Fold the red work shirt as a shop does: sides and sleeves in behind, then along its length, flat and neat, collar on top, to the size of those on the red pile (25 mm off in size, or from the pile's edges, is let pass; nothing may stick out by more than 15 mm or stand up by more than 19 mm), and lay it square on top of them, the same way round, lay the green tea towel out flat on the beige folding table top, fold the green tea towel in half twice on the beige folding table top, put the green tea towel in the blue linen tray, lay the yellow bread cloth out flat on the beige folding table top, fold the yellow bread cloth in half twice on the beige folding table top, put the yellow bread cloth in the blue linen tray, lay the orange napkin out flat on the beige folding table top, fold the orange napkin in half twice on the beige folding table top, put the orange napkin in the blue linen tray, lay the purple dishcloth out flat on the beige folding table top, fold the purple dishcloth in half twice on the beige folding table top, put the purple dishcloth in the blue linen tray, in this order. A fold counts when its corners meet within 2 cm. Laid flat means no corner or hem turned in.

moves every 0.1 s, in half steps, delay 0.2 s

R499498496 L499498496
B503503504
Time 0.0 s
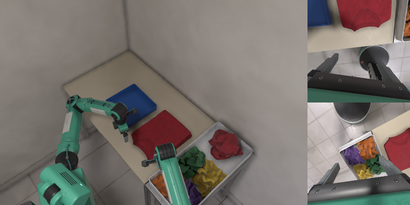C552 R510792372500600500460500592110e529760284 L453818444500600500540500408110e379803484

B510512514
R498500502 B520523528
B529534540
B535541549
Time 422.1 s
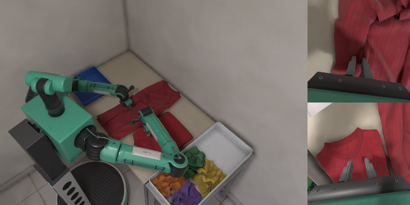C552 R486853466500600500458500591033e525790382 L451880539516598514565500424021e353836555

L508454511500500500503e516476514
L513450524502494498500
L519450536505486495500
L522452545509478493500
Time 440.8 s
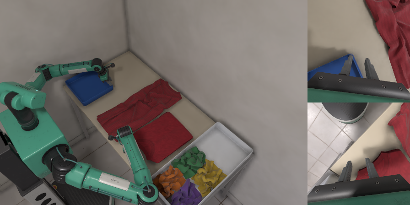C552 R458853434502600502493498600037e489793346 L416854574530595510509507401034e307811559

R467496543506530497500 L479490420508530515503
R467496543504530497500 L479490420508528515500
R467496543504530497500 L477492418510528515500
R467498541504530497500 L477496422508530513500
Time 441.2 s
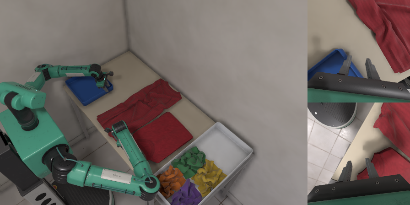C552 R451852444505600504518495598037e491798361 L411852556522597511484515402037e307811559

R467502541504530499500e498514561 L477500422506532511500
R465504543506530499500 L478502424503532510500
R464506543506532499500 L478506424501532508504e512502500
R463508541504532499500 L478510428499532508500
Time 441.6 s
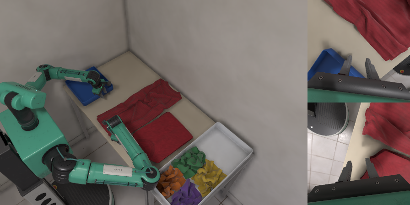C552 R445852452507600505537493593037e491800371 L407852542516598513465518408037e309811559

R464510543504532501500 L478512426499532508497
R464510543504532501500 L478512426499532508500
R464510543504532499500 L478510428501532508500
R467508539504530499500 L479510434501528508500
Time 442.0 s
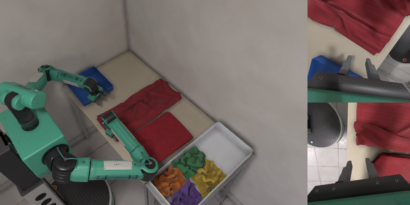C552 R438854461508599507557490582037e489805384 L402854527513599510444516419038e311812559

R474506532504524501500 L481508446501524506500
R483504521504516499500 L487506461499518504500
R489500512502510500500 L493502475500510502500
R495500505 L496500488500504502500
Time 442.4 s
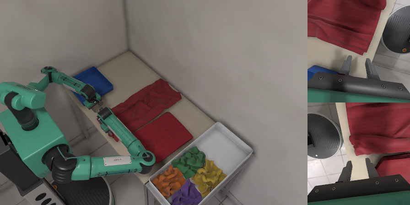C552 R431856470509599507574488566037e484810396 L398856512510599508426513434038e316815558

hold
R498498498 L500498498
hold
hold
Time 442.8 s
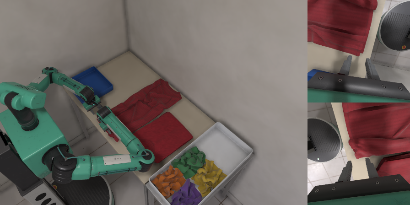C552 R430857472509599507576488564037e484811397 L397857510509599508424512436038e316815558

hold
R501498496
hold
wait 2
R499504496 L500502498
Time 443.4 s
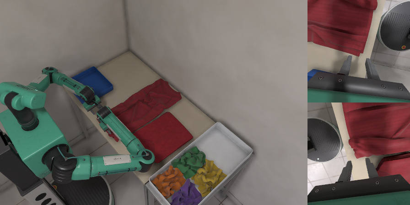C552 R430856471509599507576488564037e484811397 L397857510509599508424512436038e316815558

R499516496e500516498 L500514498e500514500
R500534498e500532498 L500532498e500532500
R500548498e500544500 L500548498e498544500
R500552498e500548498 L500552498e498548498
R500546498e500546498 L500546498e498544500
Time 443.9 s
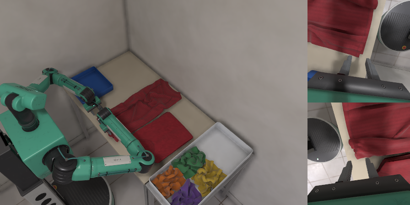C552 R430862471509599507576488564037e484816396 L397862510509599508424512436038e316821558

R498542498e500544500 L500540498e500542500
R498538498e500540500 L500536498e500540500
R500532498e500538500 L498532498e500538500
R500518498e502528502 L500520498e503530504
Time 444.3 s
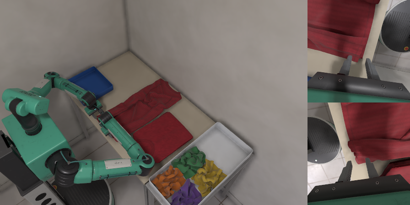C552 R430871471509599507576488564037e484823396 L397871510509599508424512436038e316828558

L500506498
hold
hold
hold
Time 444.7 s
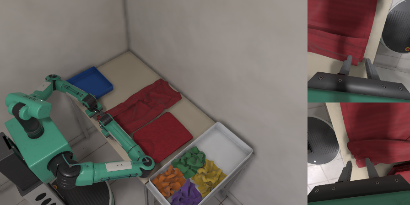C552 R430875471509599507576488564037e484829396 L397876510509599508424512436038e316834558

R500500498500500500504 L500500498500500500504
R500504500 L500504500
R500510500 L500510500
R500516500502500500500 L500516500
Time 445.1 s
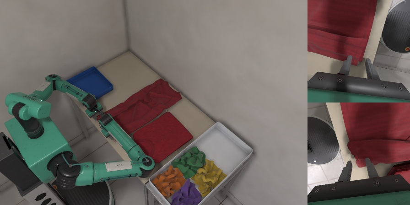C552 R430875471509599507576488564039e484829396 L397875510509599508424512436042e316834558

R502520500 L502520500
R502518500 L502518500
R502512500 L500512498
L500506498
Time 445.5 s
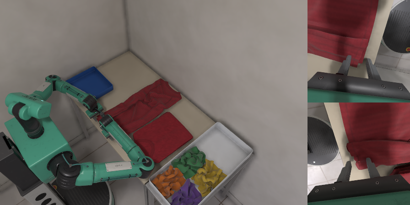C552 R430878472510599508576488564041e484831396 L398879511509599508424512436042e316835557

R500500498
hold
hold
L500500498
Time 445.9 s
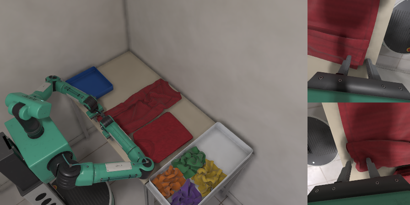C552 R430880472509599508576488564041e483831395 L398881511509599508424512436042e315836557

L498506498
L498510498
L498510498
L500508498500500498500
L500498498500500500500
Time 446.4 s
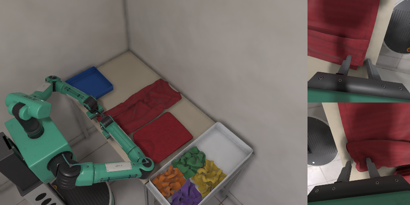C552 R430880472509599508576488564041e483831395 L398882511509599508424512436042e315836557

hold
hold
hold
hold
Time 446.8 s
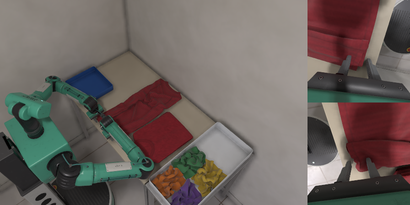C552 R431880472509599508576488564041e483831395 L398882511509599507424512436042e315836557

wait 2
R500504498
R500508498
R500512498
R498510498
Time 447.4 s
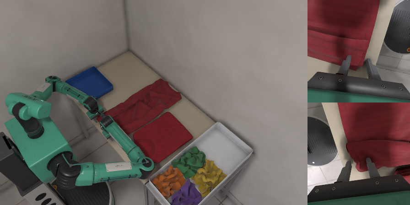C552 R431880472509599508576488564041e483831395 L398882511509599508424512436042e315836557

R498510498
R500498498
hold
hold
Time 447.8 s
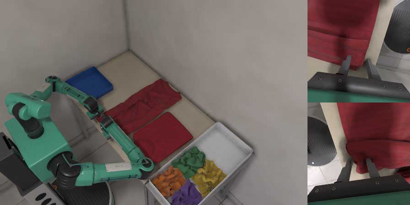C552 R431882472510599508576487564041e483832395 L398882511509599508424512436042e315836557

R498500498
hold
hold
R500498498500500500494 L500498498500500500494
R500498500 L502498500
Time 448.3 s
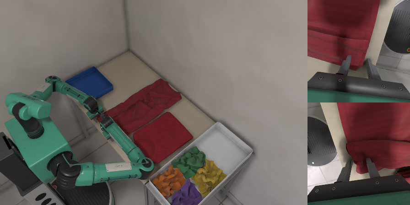C552 R431882472510599508576487564041e483832395 L398882511509599508424512436042e315836557

R502498502500500500488 L504498501500500500494
R505500503 L505498503
R506500503500500500490 L505498503500500500494
R504500501 L504498501
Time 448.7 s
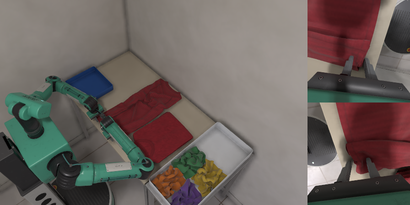C552 R431882472510599508576488564033e483832395 L398882511509599507424512436030e315836557

R504500501500500500494 L504500501500500500494
R505500503 L504500501
R505500503500500500494 L504500501500500500494
R505500503 L505500503
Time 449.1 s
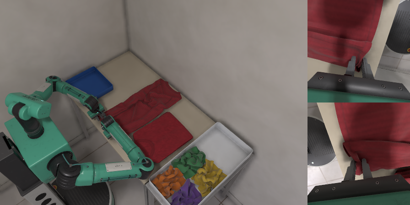C552 R432882473510599508576488564018e483832395 L399882512509599507424512436018e316836557

R505502503502500500496 L505500503500500500496
R506500503 L505498503
R506500501500500500495 L505500503
R506500501 L505500503
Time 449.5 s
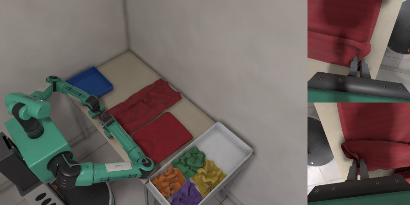C552 R433882474510599508576487564007e483832395 L400882513509599507424512436008e316836557

R504500501 L504500501
R504500501
hold
hold
